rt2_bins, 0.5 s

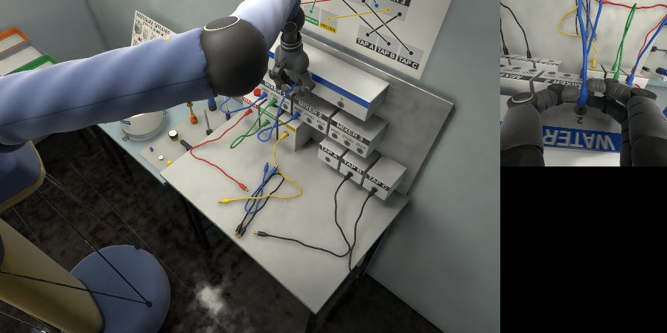R 906 -339 1163, 9 1 -100, -18 98 0, 8, tips 0 -17 158, 15 13 161, -15 14 160. Base. Camera 254 -969 1961, 35 49 -80, 76 -64 -6

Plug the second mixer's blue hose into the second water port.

0 133 128 128 128 128 128 255 128 128 128 128 128 128 128 128 128 128 128 128
